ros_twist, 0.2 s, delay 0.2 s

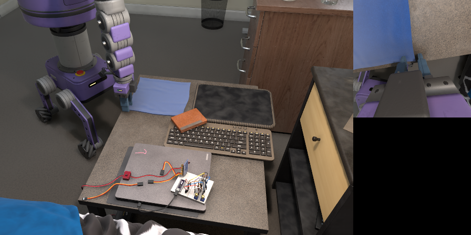R 497 -98 440, 0 0 -100, 51 -86 0, 31. Camera 1220 -639 1153, -49 57 -66, 76 65 0

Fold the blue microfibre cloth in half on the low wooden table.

twist: {linear: {x: 0.001, y: -0.002, z: -0.003}, angular: {x: 0.00, y: 0.00, z: 0.00}}
gripper: {position: 0.031}
